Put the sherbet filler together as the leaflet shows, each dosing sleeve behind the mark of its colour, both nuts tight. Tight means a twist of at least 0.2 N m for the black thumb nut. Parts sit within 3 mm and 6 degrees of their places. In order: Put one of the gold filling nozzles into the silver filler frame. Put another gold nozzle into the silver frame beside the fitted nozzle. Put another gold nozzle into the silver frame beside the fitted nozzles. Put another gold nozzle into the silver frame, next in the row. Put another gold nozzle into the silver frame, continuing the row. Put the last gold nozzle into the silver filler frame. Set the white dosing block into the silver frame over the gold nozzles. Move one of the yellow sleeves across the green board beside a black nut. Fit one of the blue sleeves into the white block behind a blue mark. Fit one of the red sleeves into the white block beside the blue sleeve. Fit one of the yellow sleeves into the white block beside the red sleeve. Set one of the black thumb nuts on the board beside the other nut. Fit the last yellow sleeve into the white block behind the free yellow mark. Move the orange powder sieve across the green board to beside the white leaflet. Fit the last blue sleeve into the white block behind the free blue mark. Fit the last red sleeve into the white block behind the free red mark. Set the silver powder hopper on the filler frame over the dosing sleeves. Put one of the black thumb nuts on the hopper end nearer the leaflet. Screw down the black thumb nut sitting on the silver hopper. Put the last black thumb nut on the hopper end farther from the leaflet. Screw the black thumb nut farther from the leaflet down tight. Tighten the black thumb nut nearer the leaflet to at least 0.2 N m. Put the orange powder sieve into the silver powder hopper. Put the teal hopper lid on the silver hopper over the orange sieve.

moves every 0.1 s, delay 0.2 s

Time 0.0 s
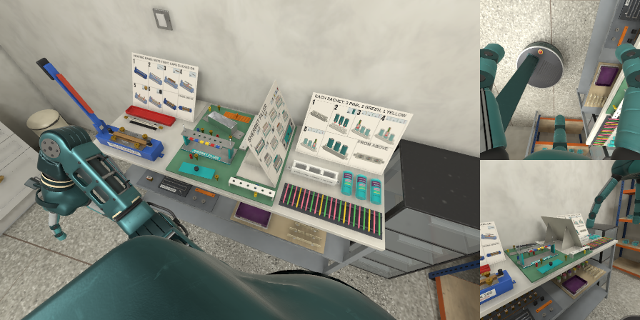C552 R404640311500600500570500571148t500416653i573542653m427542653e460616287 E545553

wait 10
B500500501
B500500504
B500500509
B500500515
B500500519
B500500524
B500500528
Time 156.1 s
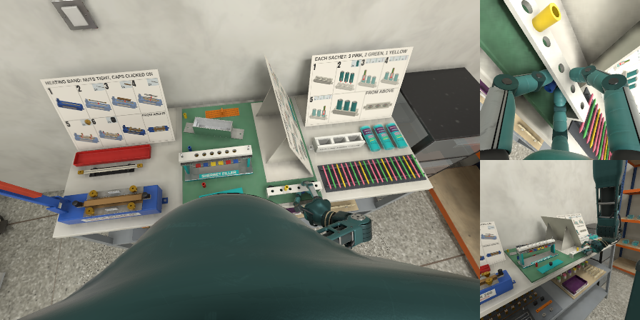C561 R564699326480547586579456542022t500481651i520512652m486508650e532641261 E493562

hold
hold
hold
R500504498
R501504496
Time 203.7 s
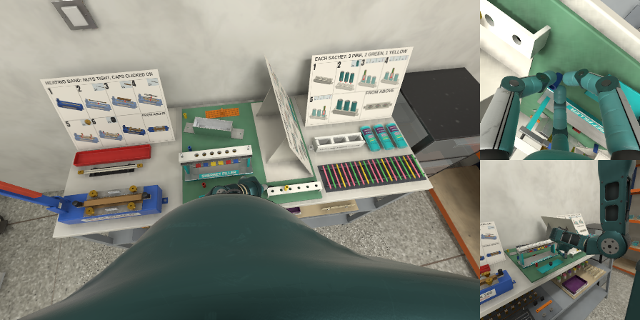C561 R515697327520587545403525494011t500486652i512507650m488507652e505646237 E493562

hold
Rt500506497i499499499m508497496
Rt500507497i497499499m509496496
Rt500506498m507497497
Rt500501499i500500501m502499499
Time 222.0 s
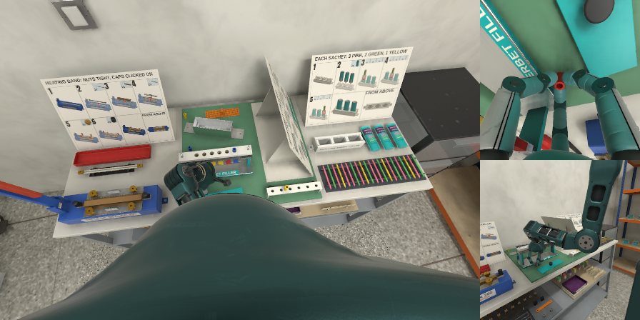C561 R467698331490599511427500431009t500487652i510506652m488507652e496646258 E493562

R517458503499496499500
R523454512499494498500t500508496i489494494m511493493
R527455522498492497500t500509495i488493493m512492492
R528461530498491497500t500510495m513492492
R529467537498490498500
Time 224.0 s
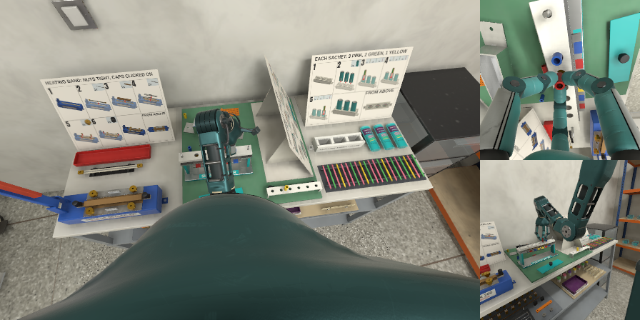C561 R490668354495600503447500415008t500488652i510506652m489507652e495641280 E493562

R500505500
R500503500
R500501500
hold
hold
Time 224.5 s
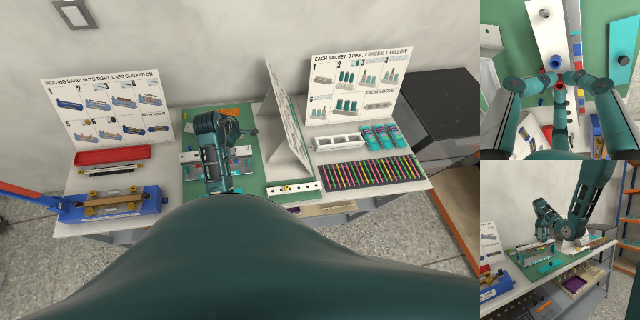C561 R490671354497600502447500415008t500488652i510506652m489507652e495641279 E493562

Rt500508497i490494494m510493495
R500499500t500503499i496497498m504497498
R500498500t500499500i501500500m499500500
R500498500
Rt500498499i502501499m499501499
R500497499t500498499m498501499
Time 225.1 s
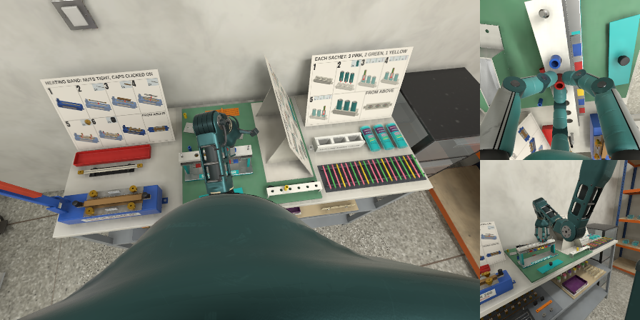C561 R490671354497600502447500415010t500487652i511506653m488507653e495641279 E493562

R499490500t500495500i505503500m496502500
R499484501i505503500m496503500
R499487501
R500495500499500500500
Rt500499500
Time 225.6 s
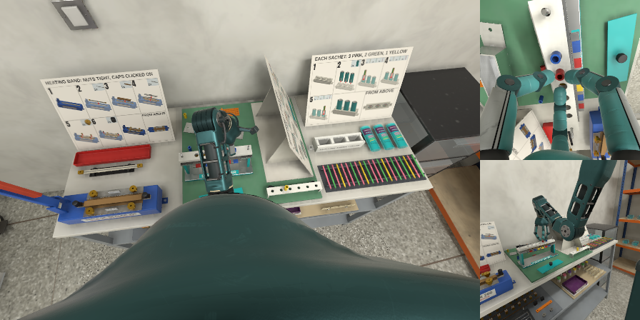C561 R490667354497600502447501415019t500482652i515509652m484509652e495640281 E493562

R500500500m500500501
R501500498
R507497493501501499500
R515495486502503498500t500496501i503502501m497502500
R526496476504505497500
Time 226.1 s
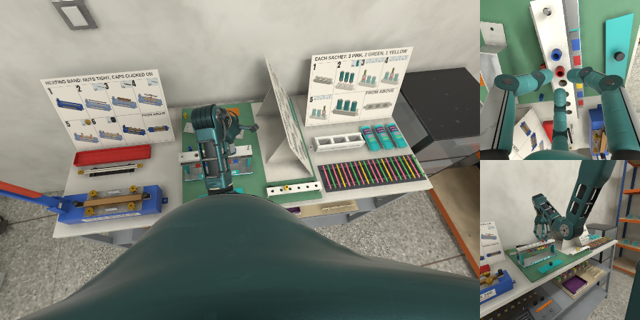C561 R490666354497600502447500415023t500480652i517510652m482510652e495640282 E493562

R535500468504507496500t500497500
R539506465504507495500
R540511465504507495500
R541514467503507495500
R543515470502507495500
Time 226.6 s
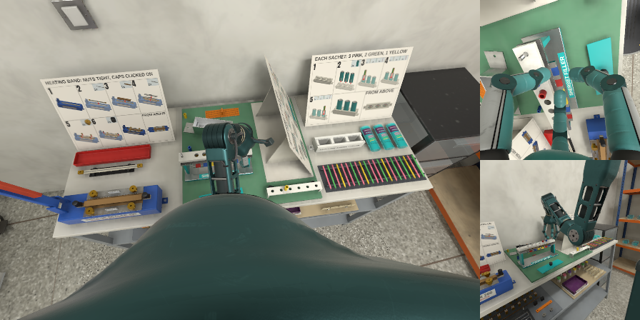C561 R504665342503600508440508421030t500477652i520511653m479512653e499645268 E493562

R546516474501506496500
R547515477500506496500
R548515481499506496500
R547516486497505497500
R540517494496504498500
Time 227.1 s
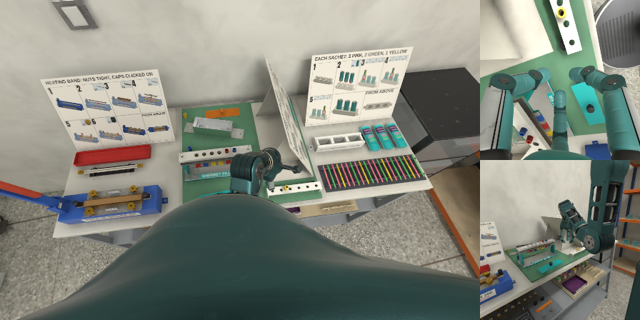C561 R527673327511599511432515428030t500476652i520512653m479512653e502647250 E493562

R531518502495503498500
R517518504
R507516502
R501510500
hold
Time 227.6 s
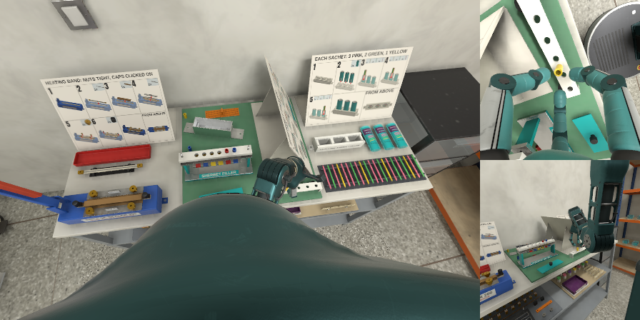C561 R545681324514599504428513432030t500476652i520512653m479512653e502647251 E493562

hold
hold
R499505503
R499510505500501500500
R500512504
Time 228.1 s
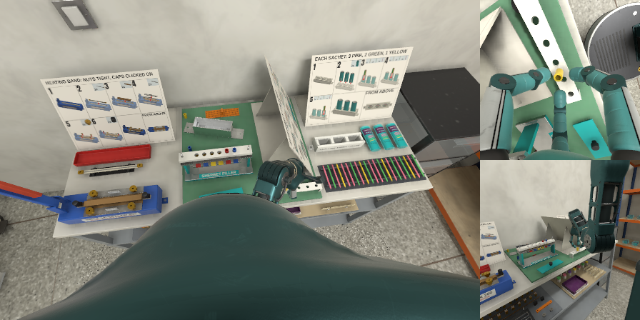C561 R545684325515599504428514432030t500476652i520512653m479512653e502647251 E493562

R501511501
R500507500
hold
R500500500
Rt500502501i497498500m503498500
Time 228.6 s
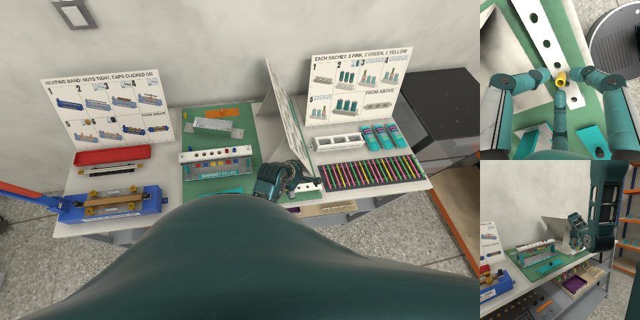C561 R545689326515599504427513433030t500476652i520512653m479512653e502647251 E493562

Rt500504501i495497500m505497500
Rt500505500
Rt500506500i495497500m505497500
Rt500506500i495497500m505497500
Rt500506500i495497500m505497500
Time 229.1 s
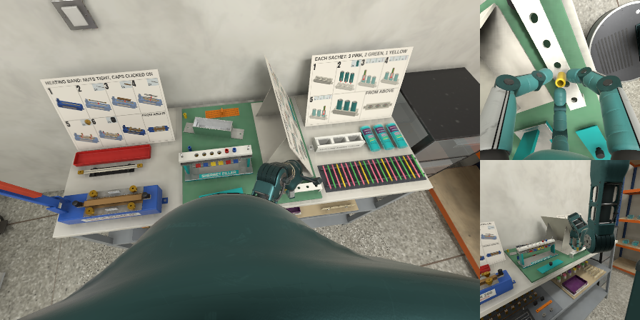C561 R545689326515599504427514433023t500480653i516509653m483510653e502647251 E493562

Rt500506500i495497500m505497500
Rt500506499i494497499m505497499
Rt500503498i495497497m504498497
Rt500507496i490494494m509495494
Rt500511494i485492490m514492491
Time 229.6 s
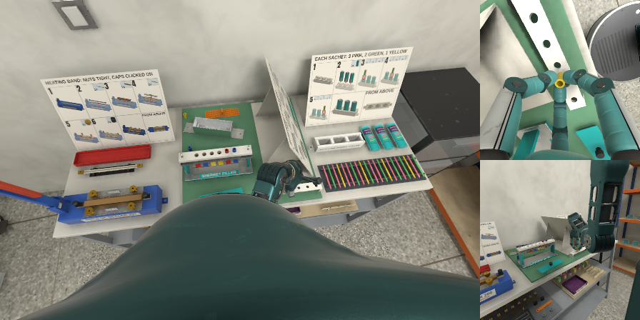C561 R545689326515599504427514433010t500487654i511507654m488507654e502647251 E493562

Rt500511494
hold
hold
Rt500505497i493496496m507496496
Rt500500501i499500500m501500500
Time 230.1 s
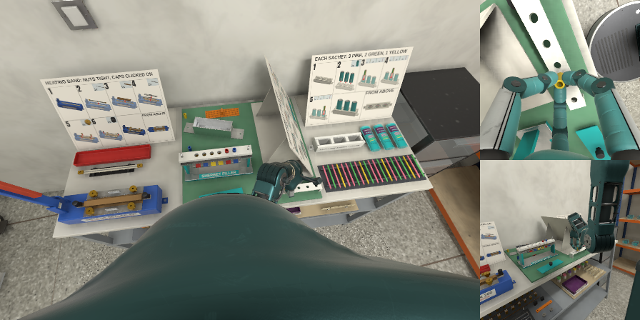C561 R545689326515599504427514433008t500488652i510506653m489507652e502647251 E493562

R500502500t500499500i501500500m499500500
Rt500501499i497498498m502499499
R499502500t500506497i491495495m508496496
Rt500510495i486492492m513493493
Rt500511495i485491492m514492492
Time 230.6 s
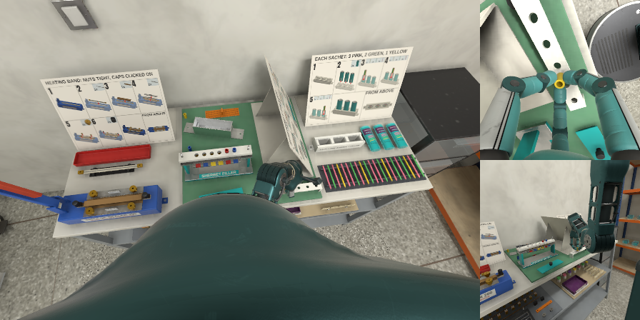C561 R545689326515599504427514433011t500486652i511507653m488507652e502647251 E493562

Ri486492492
hold
hold
R500492500
R498484500
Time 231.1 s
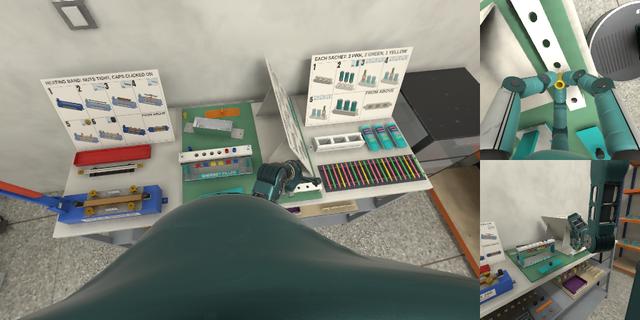C561 R545689326515599504427514433008t500487652i510506652m489506652e502647251 E493562

R493478501
R486478500501499500500
R475480502503497499500
R464482504503496499500
R456483510502495500500
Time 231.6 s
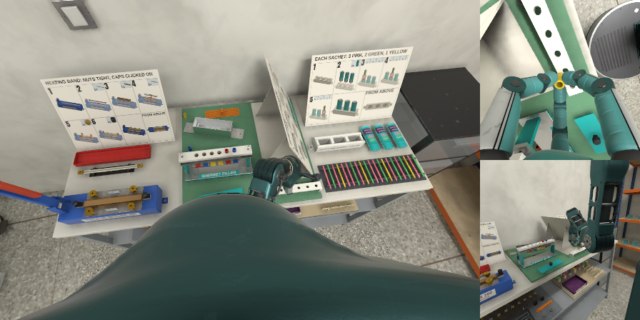C561 R541681326515599505428515432008t500487652i510506652m489507652e502647251 E493562

R454483516500495501500
R454482521499494502500
R455482523498494502500
R455482524498494503500
R455482526498494503500
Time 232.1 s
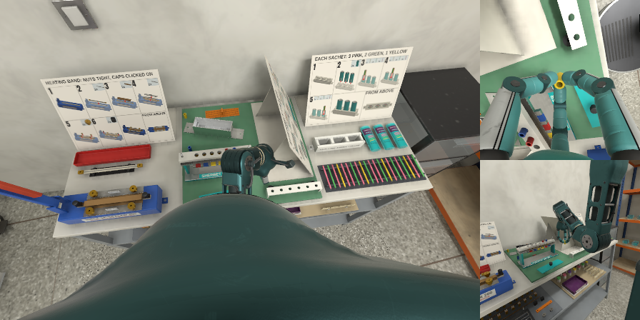C561 R519672333515599509435516426008t500487652i510506652m489507652e502647254 E493562

R456482527498494503500
R455482528497494502500
R456486528497494502500
R460492526498495503500
R469502520499496503500
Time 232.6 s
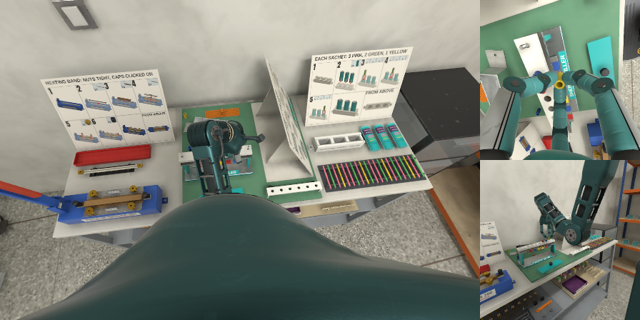C561 R495663346511599506442511419008t500487652i510506652m489507652e496643273 E493562

R478509514499497502500
R489514508
R497514503500499500500
R501510500
hold
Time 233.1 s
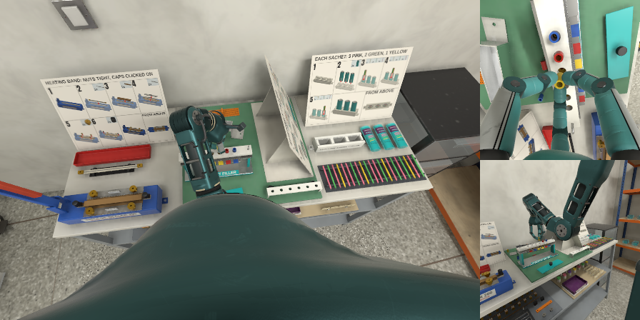C561 R483666354508600504447507416008t500487652i510506652m489507652e490639282 E493562

hold
R500500500
R500500500500500501500
R500502499500500502500
R500504498501500503500
R499506498
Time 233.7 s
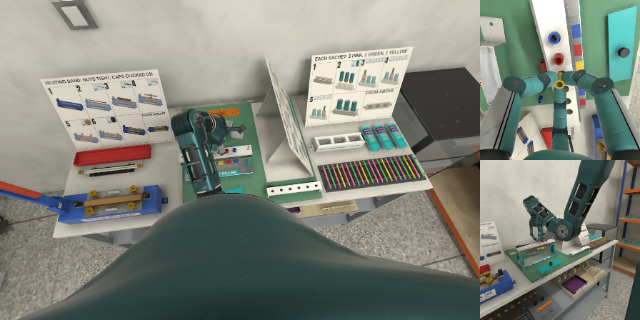C561 R483667354507600504447507416008t500487652i510506652m489507652e490640281 E493562

R499507498
R500507499
R500506500
hold
hold
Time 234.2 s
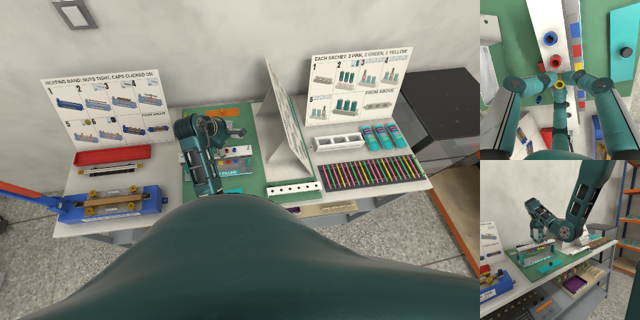C561 R483671353505600505447507416008t500487652i510506652m489507652e491641279 E493562

hold
Rt500506497i493495496m507495496
R500499500t500501500i499500500m501500500
Rt500499500i501500500m499500500
R500498500t500498500i501501500m499501500
Rt500498499i502501499m498501499
R499497500t500497499i502501499m498501499
R499491500t500495500i506503500m495503500
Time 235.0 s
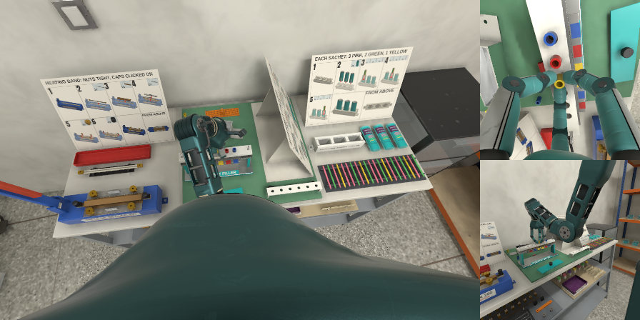C561 R483671353505600505447506416012t500486653i512507653m487507653e491641279 E493562

R499485500m496502500
R499487500m497502501
hold
hold
hold
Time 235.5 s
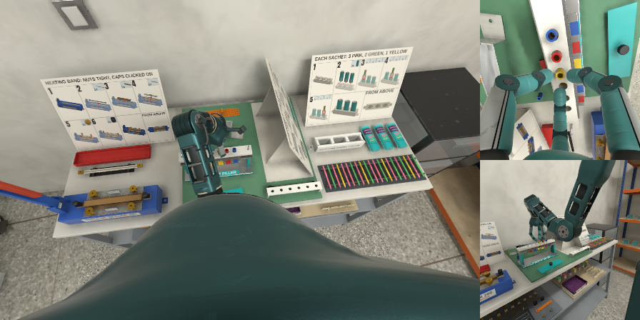C561 R483666353505600505447507416023t500480652i517510653m483510652e490640280 E493562

R504493498500503502500
R509486495500507504500
R517487490500515508500
R524495485500522512500t500497500i502501500m498501500
R530503480500527515500t500491500i507504500m493504500
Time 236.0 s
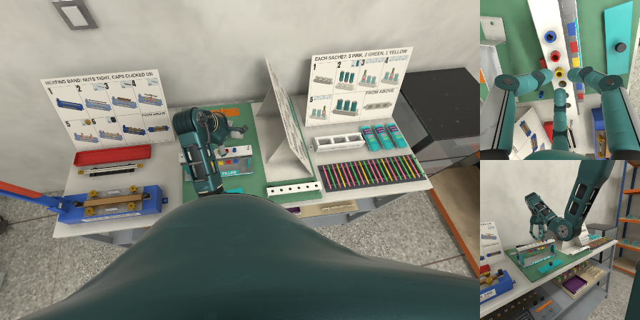C561 R484663352502600505443505418024t500480652i518510653m482510653e491640281 E493562

R532507478500529517500t500490500i509505500m491505500
R533510477500530517500i507504500
R533512478500530516500
R533514478500530516500
R533515478500530517500
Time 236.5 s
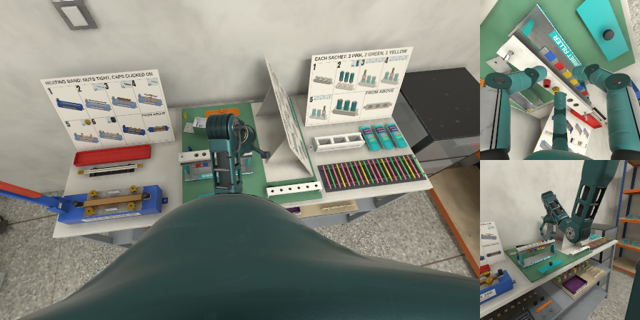C561 R498664343479597510413486452042t500471652i525515653m475515653e499643274 E493562

R533516477500530517500
R533516477501530516500
R533516478502529515500
R532517479503529515500
R531519480505528515500
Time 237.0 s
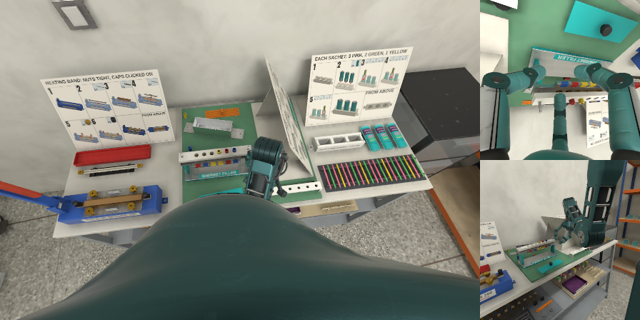C561 R515672332460587527409458501045t500470652i526515653m473515653e505646261 E493562

R531521480506528515500
R530522480506528514500
R528523481506528514500
R525524485506527514500
R521524490507525513500
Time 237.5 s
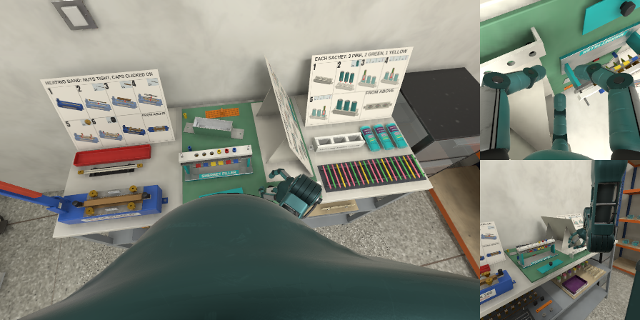C561 R531681322458572556435434537045t500470652i526515653m473515653e502647249 E493562

R513522497506521511500
R505518503504515508500
R497512509502509504500
R492506511
R493502508500501500500
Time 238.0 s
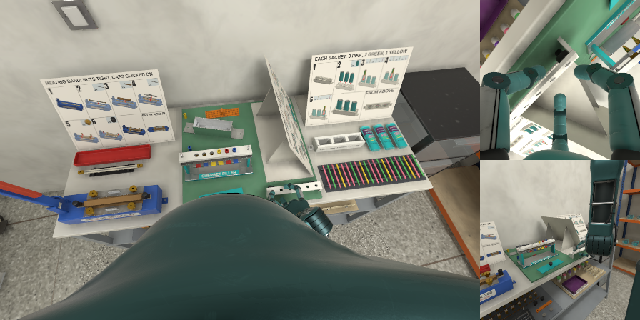C561 R540692319471557577469418549045t500470652i526515653m473515653e497647246 E493562

hold
hold
hold
R500500501
R498500503
R496500504
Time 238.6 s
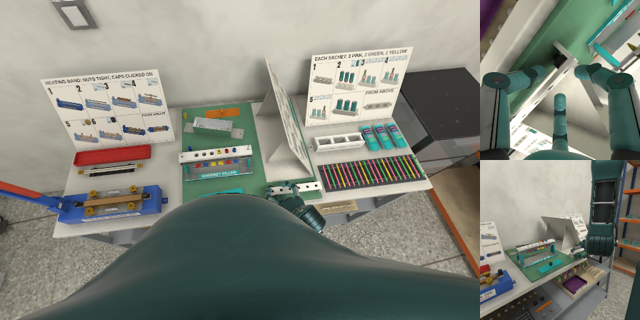C561 R538694322473556578472418549045t500470652i526515653m473515653e497647245 E493562

R496500505
R496501505
R496501505
R496501504
R496501504
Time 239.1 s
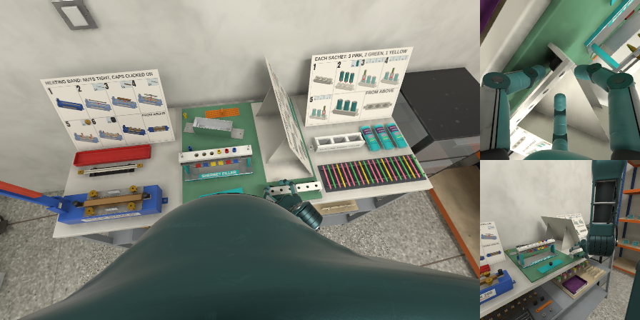C561 R536694325473556578472418549045t500470652i526515653m473515653e497647245 E493562

R496501505
R496500505
R496499505
R496499505
R497500505
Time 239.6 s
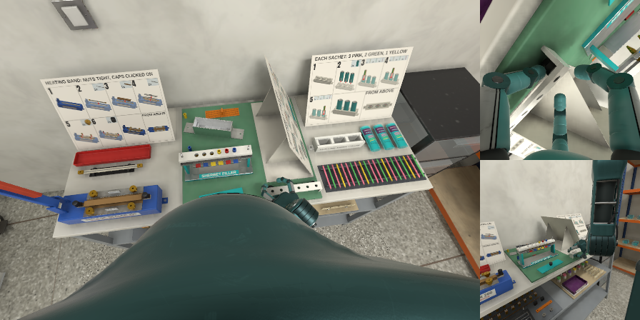C561 R534694327473556578472418549045t500470652i526515653m473515653e497647245 E493562

R496500505
R495500504
R495500504
hold
hold
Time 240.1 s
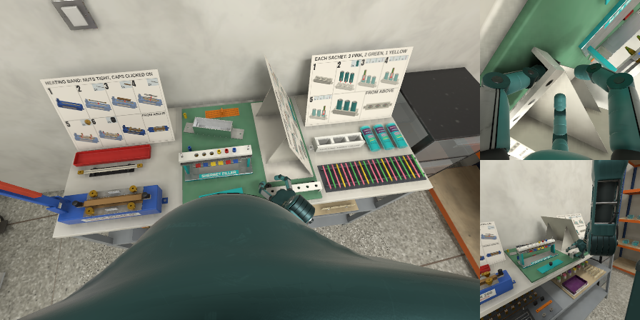C561 R532694329473556578472418549045t500469652i526515653m473515653e498647245 E493562

hold
hold
hold
R498500502
R497500504
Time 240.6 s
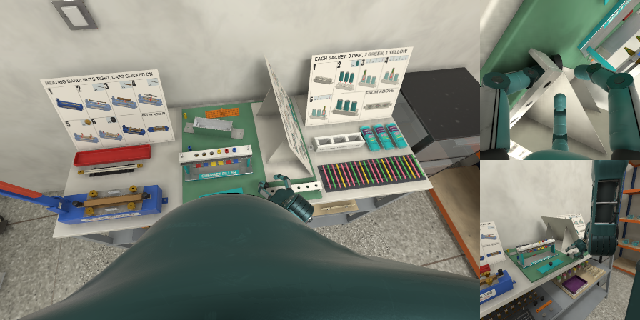C561 R532694330473556578472418549045t500469652i526515653m473515653e498647245 E493562

R497500505
R497500504
hold
R499500501
hold
